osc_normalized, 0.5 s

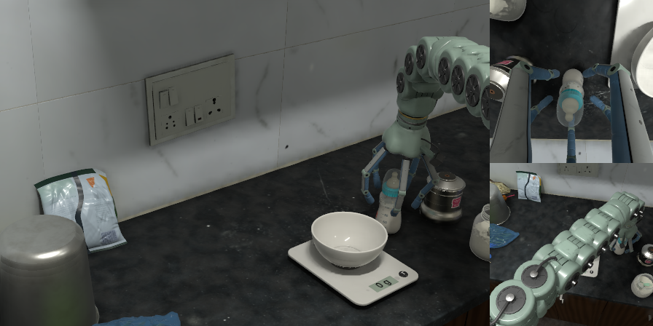R 647 -329 80, 16 -8 -98, 86 50 10, 84, tips 0 -48 192, 45 -15 191, 28 39 192, -28 39 191, -46 -15 191. Camera -272 813 884, 70 -55 -46, -61 -79 4

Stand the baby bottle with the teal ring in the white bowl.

[0.002, -0.004, -0.035, 0.000, 0.000, 0.000, 0.08, 0.000, 0.000, 0.000, 0.000, 0.000, 0.000, 0.000, 0.000, 0.000, 0.000, 0.000, 0.000, 0.000, 0.000, 0.000]
